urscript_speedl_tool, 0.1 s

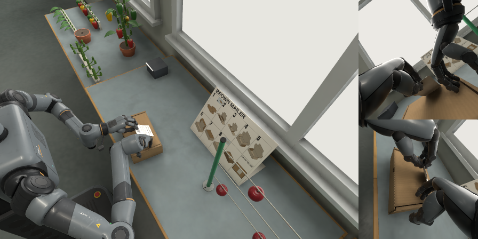R -170 997 559, -1 100 -9, 21 9 97, 49, tips 16 14 124, 26 79 124, 6 79 125, -15 79 121. L -209 941 653, 64 71 30, -64 71 -30, 0, tips 17 -42 123, 24 -53 124, 6 -54 124, -13 -50 120. Base. Camera 1895, 1 80 60, 100 -2 0

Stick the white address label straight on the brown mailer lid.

speedl(in_tool([0.000, 0.000, 0.000, 0.00, 0.00, 0.00]), a=5) # right
rq_move(123) # right
set_thumb([0.000, 0.000, 0.000]) # right
set_index([0.000, 0.000, 0.000]) # right
set_middle([0.000, 0.000, 0.000]) # right
set_ring([0.000, 0.000, 0.000]) # right
speedl(in_tool([0.001, 0.086, 0.013, 0.00, 0.00, 0.00]), a=5) # left
rq_move(255) # left
set_thumb([0.000, 0.000, 0.000]) # left
set_index([0.000, 0.000, 0.000]) # left
set_middle([0.000, 0.000, 0.000]) # left
set_ring([0.000, 0.000, 0.000]) # left
set_base([0.000, 0.000, 0.00])
